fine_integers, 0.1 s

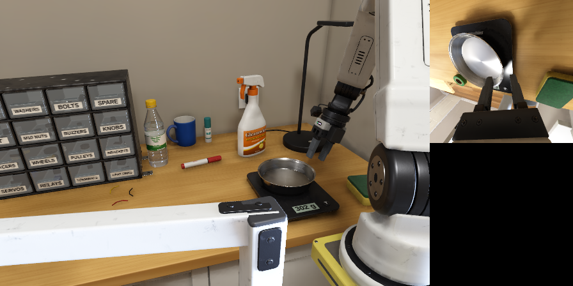R 480 -114 96, 0 35 -94, 0 -94 -35, 29. Camera -119 298 455, 88 -20 -42, -24 -97 -4
47953,-11417,9628,-27794,7,-22,2947

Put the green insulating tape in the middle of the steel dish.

47478,-10116,10138,-28038,15,21,3251
